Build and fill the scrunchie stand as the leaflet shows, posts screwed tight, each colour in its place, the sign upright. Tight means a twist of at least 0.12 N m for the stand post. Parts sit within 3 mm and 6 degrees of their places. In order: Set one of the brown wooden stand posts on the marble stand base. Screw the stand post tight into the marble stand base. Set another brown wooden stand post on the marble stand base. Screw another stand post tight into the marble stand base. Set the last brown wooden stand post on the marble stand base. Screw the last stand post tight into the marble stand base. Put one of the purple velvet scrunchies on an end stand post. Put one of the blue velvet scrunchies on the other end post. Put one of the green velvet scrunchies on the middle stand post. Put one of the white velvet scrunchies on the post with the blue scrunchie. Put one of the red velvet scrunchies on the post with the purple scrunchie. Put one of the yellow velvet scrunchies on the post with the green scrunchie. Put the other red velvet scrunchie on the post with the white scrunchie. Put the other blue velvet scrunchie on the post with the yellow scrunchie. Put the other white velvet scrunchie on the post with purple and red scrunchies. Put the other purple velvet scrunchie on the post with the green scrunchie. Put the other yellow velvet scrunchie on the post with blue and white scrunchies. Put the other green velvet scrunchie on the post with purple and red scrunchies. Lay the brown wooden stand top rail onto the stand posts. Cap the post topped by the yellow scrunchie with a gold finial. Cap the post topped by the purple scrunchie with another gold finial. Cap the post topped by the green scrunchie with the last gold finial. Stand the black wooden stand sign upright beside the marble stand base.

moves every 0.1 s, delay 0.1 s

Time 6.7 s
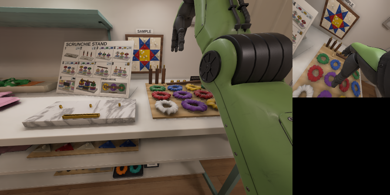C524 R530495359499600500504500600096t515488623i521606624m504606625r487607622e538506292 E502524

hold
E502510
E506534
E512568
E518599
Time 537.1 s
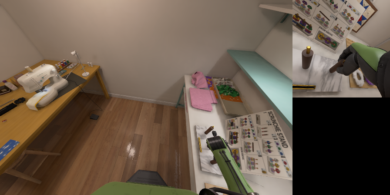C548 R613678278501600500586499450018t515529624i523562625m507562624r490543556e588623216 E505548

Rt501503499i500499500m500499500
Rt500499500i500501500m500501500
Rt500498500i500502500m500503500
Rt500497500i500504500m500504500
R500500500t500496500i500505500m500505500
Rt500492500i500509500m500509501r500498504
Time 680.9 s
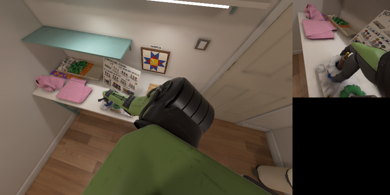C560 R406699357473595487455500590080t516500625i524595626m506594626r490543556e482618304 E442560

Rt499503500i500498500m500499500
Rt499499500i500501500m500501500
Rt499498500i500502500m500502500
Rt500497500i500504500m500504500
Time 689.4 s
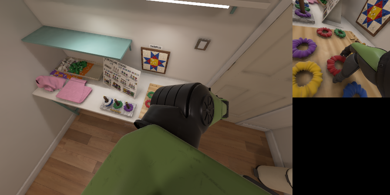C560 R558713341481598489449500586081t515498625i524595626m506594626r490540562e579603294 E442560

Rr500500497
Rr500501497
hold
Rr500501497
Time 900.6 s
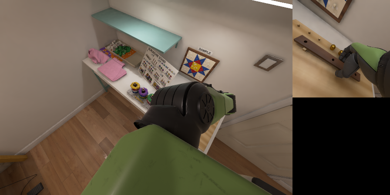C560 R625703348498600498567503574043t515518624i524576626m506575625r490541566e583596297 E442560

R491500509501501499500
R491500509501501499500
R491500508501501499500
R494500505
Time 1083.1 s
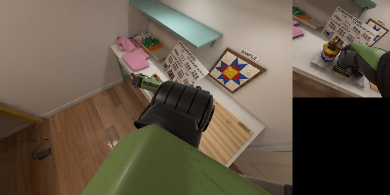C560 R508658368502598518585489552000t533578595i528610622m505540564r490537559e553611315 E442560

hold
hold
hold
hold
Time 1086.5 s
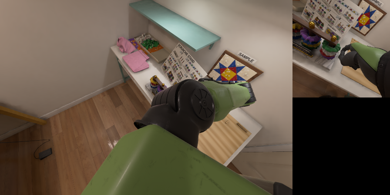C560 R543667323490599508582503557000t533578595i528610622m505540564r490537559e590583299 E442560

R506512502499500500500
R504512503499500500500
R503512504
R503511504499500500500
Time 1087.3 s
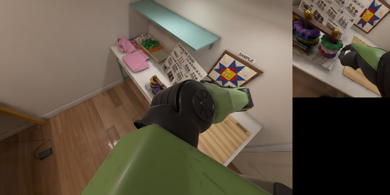C560 R546676326490599506582505557000t533578595i528610622m505540564r490537559e589587296 E442560

hold
hold
R500499500
R500498501
R499499501500499499500
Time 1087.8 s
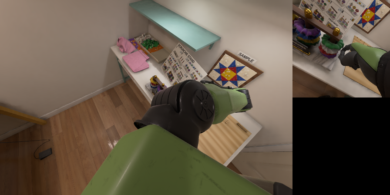C560 R545676326490599506582505557000t533578595i528610622m505540564r490537559e589587296 E442560

R499499501
R499499501
R499499502
R499500501
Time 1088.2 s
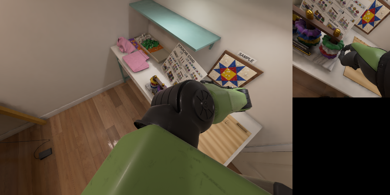C560 R545676326491599506582504558000t533578595i528610622m505540564r490537559e589588296 E442560

hold
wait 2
R499500501
hold
R499500501
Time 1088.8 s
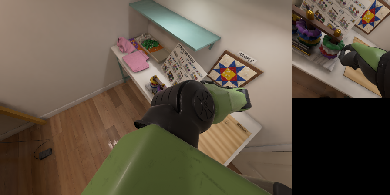C560 R545676327491599506582504558000t533578595i528610622m505540564r490537559e589588296 E442560

hold
hold
hold
R501499497
R503497494
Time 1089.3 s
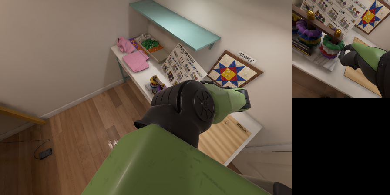C560 R545676326491599506582504558000t533578595i528610622m505540564r490537559e589588296 E442560

R502493491
R500489491
R497488492500501500500
R496488492
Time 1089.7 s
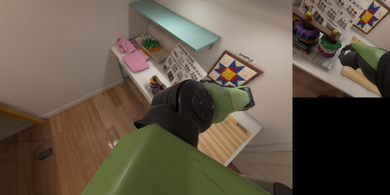C560 R545672323491599506582504557000t533578595i528610622m505540564r490537559e590585297 E442560

R495488493500500500500
R495488494
R495490495
R494492496
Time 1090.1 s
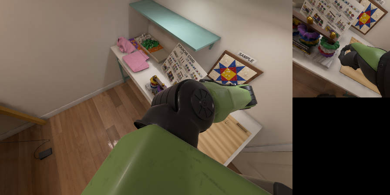C560 R543667320491599506582504557000t533578595i528610622m505540564r490537559e591584297 E442560

R494493496
R495494497
R497496498
hold
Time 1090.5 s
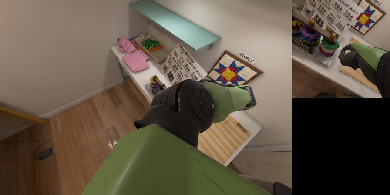C560 R541665319491599506582504557000t533578595i528610622m505540564r490537559e591585297 E442560

hold
hold
R500498500
R500493500e500492500
R500485500e500484499
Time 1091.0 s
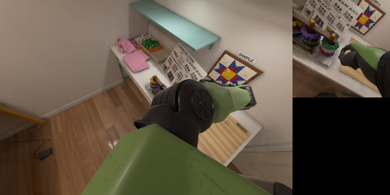C560 R541664319491599506582504557000t533578595i528610622m505540564r490537559e591584297 E442560

R500479500e500478500
R500474500e500475503
R500472500e501474504
R500474500e500475502
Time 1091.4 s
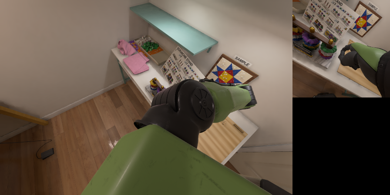C560 R541663319491599506582504557000t533578595i528610622m505540564r490537559e591584298 E442560

R500477500e500477500
R500477500e500477500
R500477500e500477500
R500478500e500477500
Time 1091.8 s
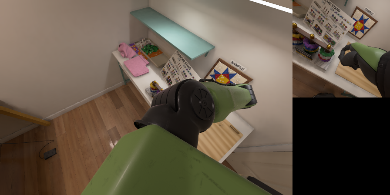C560 R541663319491599506582504557000t533578595i528610622m505540564r490537559e591584298 E442560

R500481500e500480498
R500487500e500485497
hold
hold
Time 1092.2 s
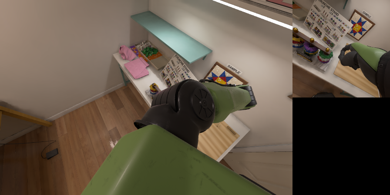C560 R541665319491599506582504557000t533578595i528610622m505540564r490537559e591584297 E442560

hold
R499499500
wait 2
Rt500492510i499500501m500499506r500500501
Rt496466527i496498502m500502528r500495514
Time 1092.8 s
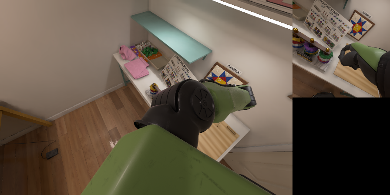C560 R541664319491599506582504557000t533578595i528610622m505540564r490537559e591585297 E442560

Rt490437531i494497502m499530554r499513548
Rt486424520i494496502m499553553r498544561
Rt485439504m499563533r498570547
Rt490464496r499554519
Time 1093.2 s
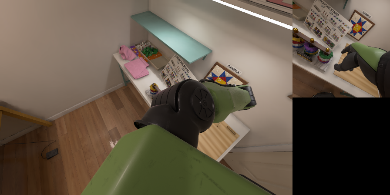C560 R541664319491599506582504557064t522512628i522607624m504574622r489558615e591585297 E442560

Rm500521500r500527501
Rr500513497
Rm500503500
hold
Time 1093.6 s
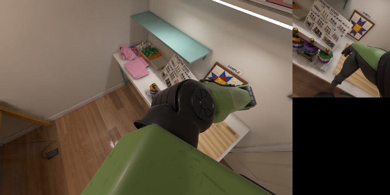C560 R541664319491599506582504557096t515488623i521606624m504606625r488603622e591585297 E442560

hold
hold
hold
hold
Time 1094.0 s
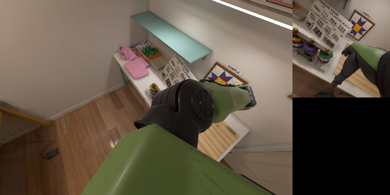C560 R541664319491599506582504557096t515488623i521606624m504607625r488607621e591584297 E442560

hold
hold
hold
hold
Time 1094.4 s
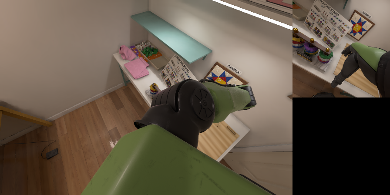C560 R541664319491599506582504557096t515488623i521606624m504607625r488607621e591585297 E442560

done
